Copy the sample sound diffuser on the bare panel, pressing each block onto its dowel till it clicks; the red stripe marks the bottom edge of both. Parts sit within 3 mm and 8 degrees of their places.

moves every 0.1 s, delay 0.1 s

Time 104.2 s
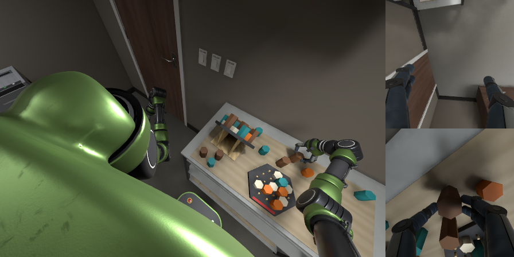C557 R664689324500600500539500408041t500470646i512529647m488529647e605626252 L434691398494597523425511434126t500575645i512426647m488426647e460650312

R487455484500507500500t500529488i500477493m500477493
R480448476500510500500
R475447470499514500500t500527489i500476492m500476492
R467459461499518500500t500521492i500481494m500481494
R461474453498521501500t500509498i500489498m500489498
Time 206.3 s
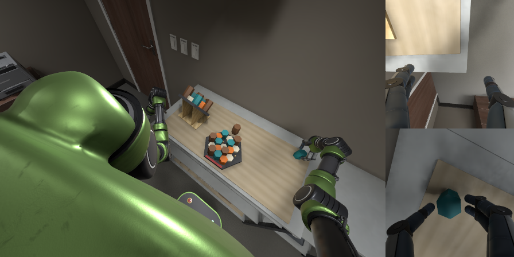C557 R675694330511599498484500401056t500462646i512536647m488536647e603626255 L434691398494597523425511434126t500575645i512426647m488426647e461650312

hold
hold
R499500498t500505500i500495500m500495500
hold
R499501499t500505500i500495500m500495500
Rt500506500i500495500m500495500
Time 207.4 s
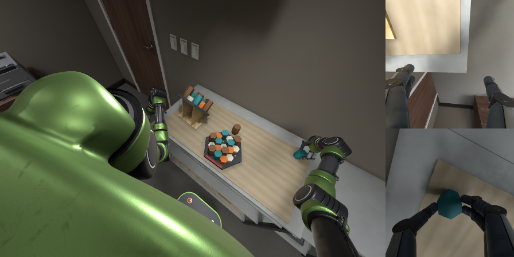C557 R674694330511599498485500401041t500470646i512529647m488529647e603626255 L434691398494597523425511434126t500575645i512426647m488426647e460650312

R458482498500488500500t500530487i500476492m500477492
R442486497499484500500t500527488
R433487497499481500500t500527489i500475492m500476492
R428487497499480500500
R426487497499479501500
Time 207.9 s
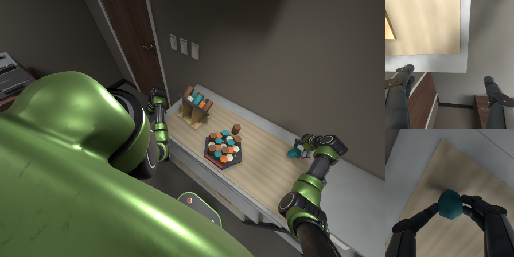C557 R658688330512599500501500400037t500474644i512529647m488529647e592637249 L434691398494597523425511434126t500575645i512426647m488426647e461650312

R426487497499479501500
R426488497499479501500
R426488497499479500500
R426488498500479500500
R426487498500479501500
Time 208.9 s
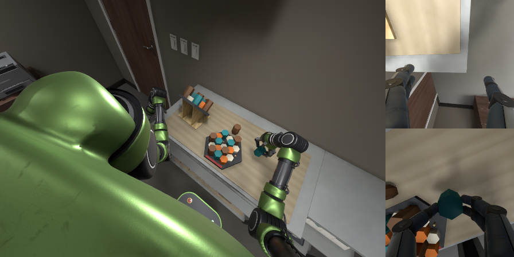C557 R602678329511599505554498416037t500474644i512529647m488528647e567651238 L435691398494597523425511434126t500575645i512426647m488426647e461650312

R435489498500482500500
R445492498500484501500
R460498498500488501500
R472504498500492501500
R484508498
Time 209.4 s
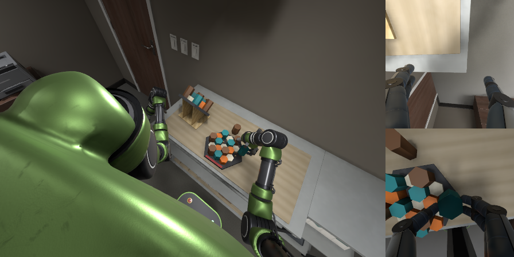C557 R574674329510599507575497434037t500474644i512529647m488528647e560652236 L435691399494597523425511434126t500575645i512426647m488426647e461650312

R492508498
R497506499500499500500
hold
hold
Rt500526490i500475491m500475491
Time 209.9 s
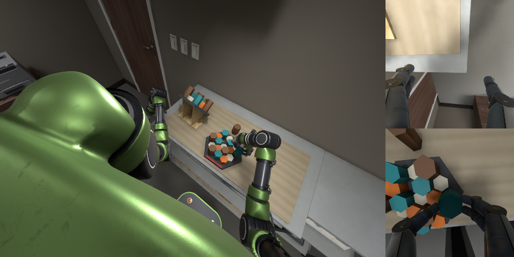C557 R570677329510599507577497437037t500474644i512528647m488529647e559653235 L435691399494597523425511435126t500575645i512426647m488426647e461650312

R500499498
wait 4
R501501498499500500500
R501506498
R501511498
R500517498
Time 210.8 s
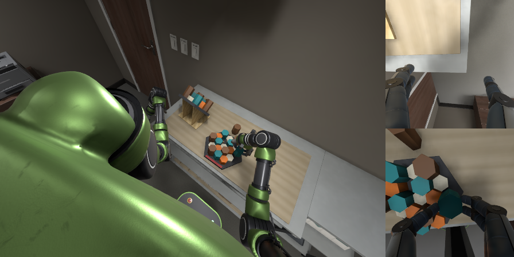C557 R570678328510599507577497437037t500474644i512528647m488528646e559653235 L435691398494597523425511434126t500575645i512426647m488426647e461650312

R500520498
R500521499
R499522499
R499521499
R499520498
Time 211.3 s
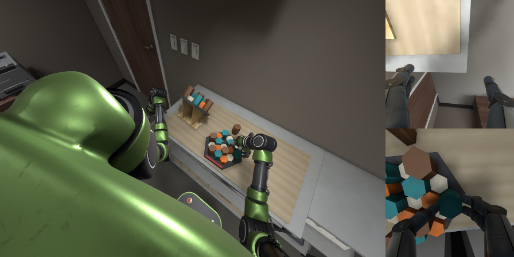C557 R570686328510599506577496437037t500474644i512528647m488528646e558653233 L435691399494597523425511434126t500575645i512426647m488426647e461650312

R500513498
hold
R500503498
hold
hold
R500501498t500513497i500487497m500487497
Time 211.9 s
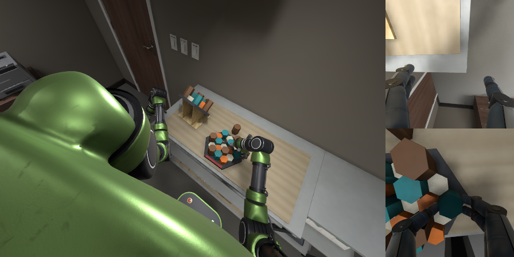C557 R570690329510599506577497437037t500474644i512528646m488528646e558654232 L435691399494597523425511434126t500575645i512426647m488426647e461650313

R500497498t500499500i500499500m500499500
R500488498t500499500i500501500m500501500
R500478500t500498500i500503500m500503500
R502467508500502501500t500498500i500504500m500504500
R504464518499504501500t500494500i500506500m500506500
R508472536499508502500t500493500
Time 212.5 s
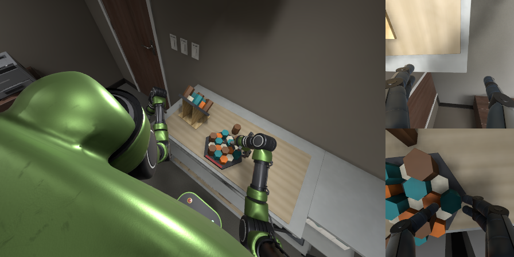C557 R570683330509599506577497436045t500470645i512532647m488532647e558653234 L435691399494597523425511434126t500575645i512426647m488426647e461650313

R511483553498511503500t500494501
R513492565498513504500
R514496569498514504500
R514497570499514504500
R514497568500514504500
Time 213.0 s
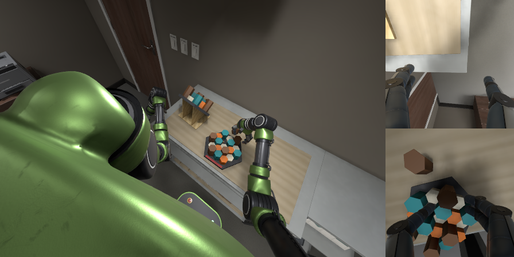C557 R574678352505600501566497425055t500463646i512536647m488536647e563644254 L435691398494597523425511435126t500575645i512426647m488426647e461650312

R513497561500513504500
R511499551500511503500
R508503537501508502500
R505508524501505502500
R503510513
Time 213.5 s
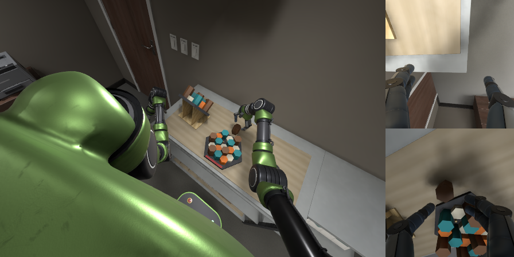C557 R579678373501600499554499416056t500463646i512536647m488536647e568627274 L435691398494597523425511434126t500575645i512426647m488426647e461650312

R502509505
R501506501501501500500
hold
hold
hold
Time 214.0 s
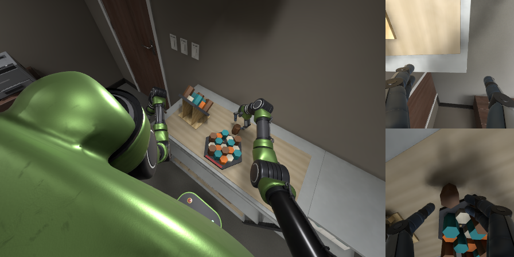C557 R579681377500600500552500414056t500463646i512536647m488536647e569623277 L435691398494597523425511434126t500575645i512426647m488426647e461650312

hold
hold
R500505498500499500500
R500512498
R500519498500498500500
R500521498
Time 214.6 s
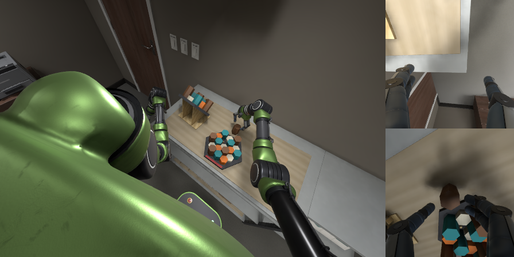C557 R579684377500600500552500415056t500463646i512536647m488536647e569623277 L435691398494597523425511434126t500575645i512426647m488426647e461650312

R500517499
R500511498
R500505499
hold
hold
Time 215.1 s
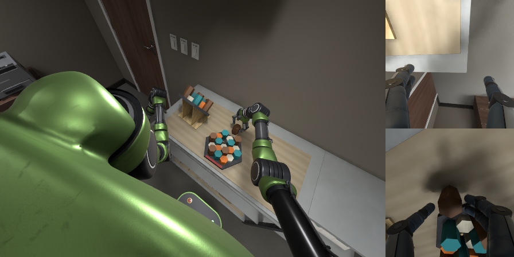C557 R579690377500600500553500415056t500463646i512536647m488536647e569622278 L435691398494597523425511434126t500575645i512426647m488426647e461650312

hold
R500499498t500504500i500496500m500496500
R500500498t500505500i500495500m500495500
Rt500505500i500495500m500495500
R500501498t500505500i500495500m500495500
R500499498t500505500i500495500m500495500
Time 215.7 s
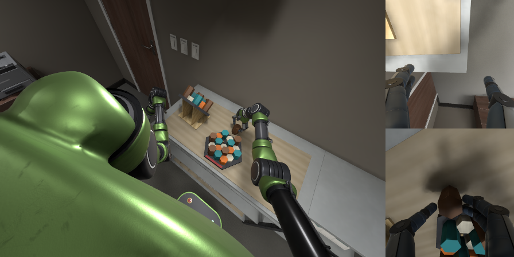C557 R579690377500600500553500415046t500468646i512531647m488531647e569621279 L435691398494597523425511434126t500575645i512426647m488426647e461650312

R499497498t500505500i500495500m500495500
R499489497t500501500i500499500m500495500
R497480496t500511497i500492498m500493498
R494469492500498499500t500522492i500484495m500485495
R489460487500496499500t500530487i500477492m500478492
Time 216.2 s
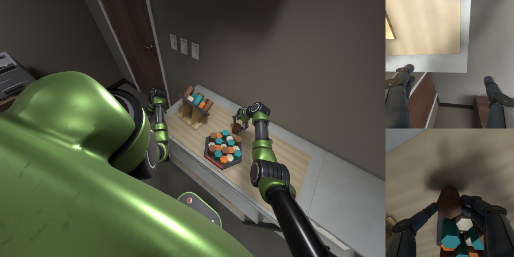C557 R579687377500600500553500415039t500471645i512528647m488528647e569622278 L435691398494597523425511434126t500575645i512426647m488426647e461650312

R484452483500494500500m500478493
R480448479499492500500t500527489i500476492
R475449475499490500500m500477493
R470456470499489499500
R463469464499486499500
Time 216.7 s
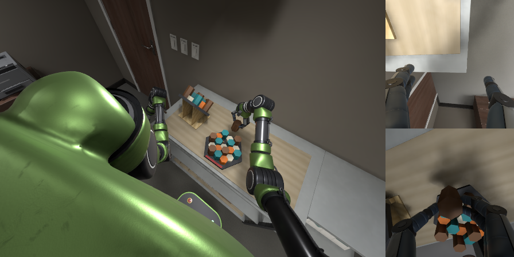C557 R571668370501600500561500421037t500473644i512528646m488528646e566629273 L435691398494597523425511434126t500575645i512426647m488426647e461650312

R459484460498485499500
R461496461498485499500
R467504467498487500500
R477510476499491500500
R486514485499494500500
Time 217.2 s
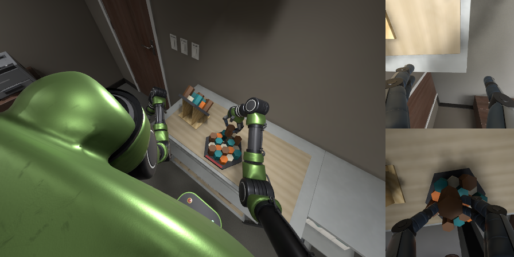C557 R557664356502600499575498434037t500473644i512528646m488528646e559637265 L435691398494597523425511434126t500575645i512426647m488426647e461650312

R493513492
R497510496
hold
hold
R500500498
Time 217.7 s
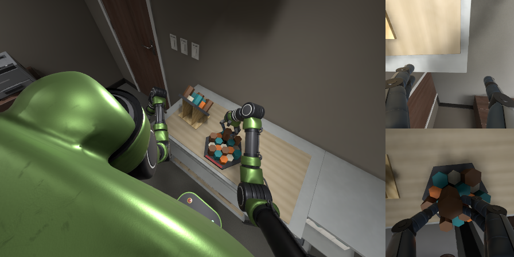C557 R554668354503600498578497437037t500473644i512528646m488528646e558639262 L435691398494597523425511435126t500575645i512426647m488426647e461650312

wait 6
R500501499500499501500
R500503499499499501500
R501507499
R501509499
R500508499
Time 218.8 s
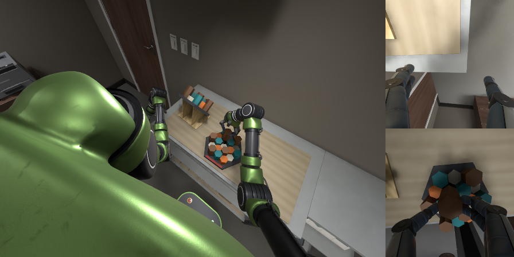C557 R554669354502600498578497438037t500473644i512528646m488528646e558639262 L435691398494597523425511434126t500575645i512426647m488426647e461650312

hold
Rt500526490m500476492
R500500498
hold
hold
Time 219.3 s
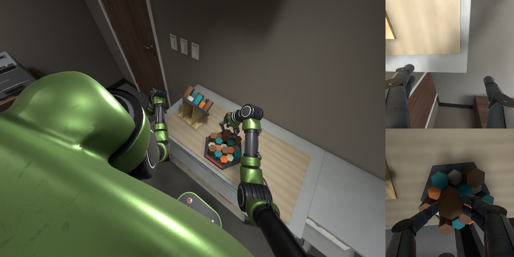C557 R554672354502600497578497438037t500473644i512528646m488528646e558639261 L435691398494597523425511434126t500575645i512426647m488426647e461650312

hold
R501502498
R501507498
R501512498
R500515499
R499518499
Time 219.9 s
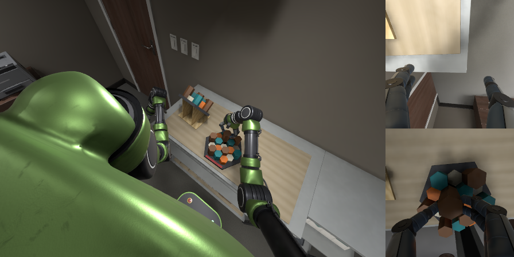C557 R555674354502600497578497438037t500473644i512528646m488528646e558640261 L435691398494597523425511434126t500575645i512426647m488426647e461650312

R498520500
R499521499
R500522498
R501521498
R501519498
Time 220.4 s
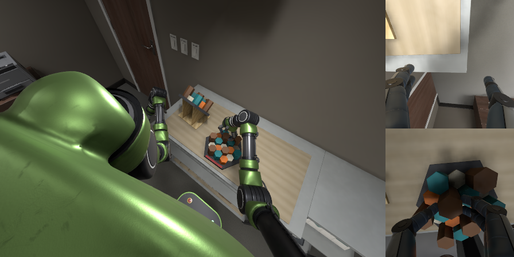C557 R554682354502600497578497438037t500473644i512528646m488528646e558641260 L435691398494597523425511434126t500575645i512426647m488426647e461650312

R501513498
hold
R500503498
hold
hold
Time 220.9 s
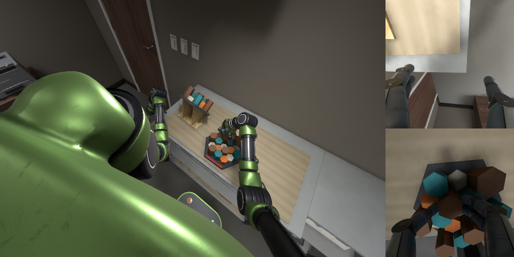C557 R554686354502600498578497438037t500473644i512528646m488528646e558641259 L435691398494597523425511434126t500575645i512426647m488426647e461650312

R500500498t500519494i500481494m500482494
R500497498t500507499i500493499m500494499
R500489498t500499500i500501500m500501500
R502480498t500498500i500502500m500502500
R511471495500503500500t500498500i500503500m500503500
R523467491501505501500t500497500i500504500m500504500
R538470486501509501500t500494500i500506500m500506500
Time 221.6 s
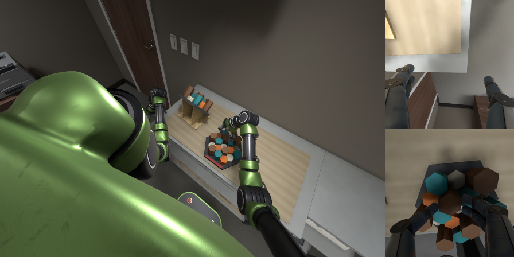C557 R554683354502600497578497438042t500471645i512530647m488530646e558641259 L435691398494597523425511434126t500575645i512426647m488426647e461650312

R550474483501511501500t500494500
R556476481500513501500
R558477480500513501500t500497501
R558477480500513500500
R557478480500513500500
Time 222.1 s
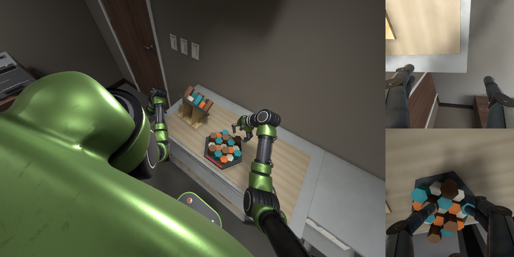C557 R573671348500600499568499426054t500464645i512536647m488536646e565642256 L435691398494597523425511435126t500575645i512426647m488426647e461650312

R551480482501512500500
R543483484501510500500
R533487488500508500500
R523491491500505500500
R514495495500503500500
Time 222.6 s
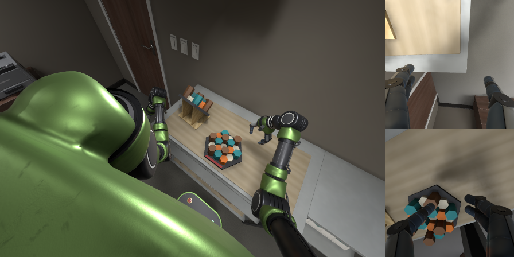C557 R593664342499600500555500417056t500463646i512536647m488536646e572642254 L435691398494597523425511434126t500575645i512426647m488426647e461650312

R506497497
hold
hold
hold
hold
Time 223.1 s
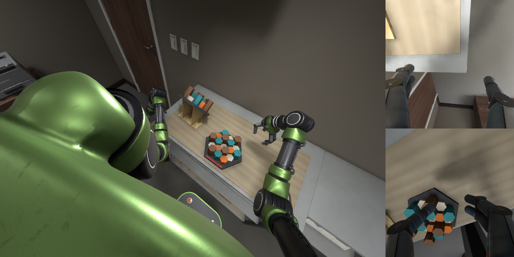C557 R596662341499600500553500415056t500463646i512536647m488536646e573642254 L435691398494597523425511434126t500575645i512426647m488426647e461650312

hold
hold
hold
hold
hold
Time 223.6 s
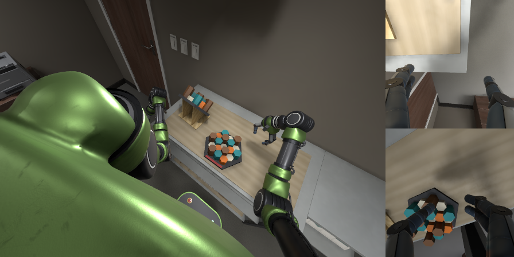C557 R596662341499600500553500415056t500463646i512536647m488536646e573642254 L435691398494597523425511434126t500575645i512426647m488426647e461650312

done
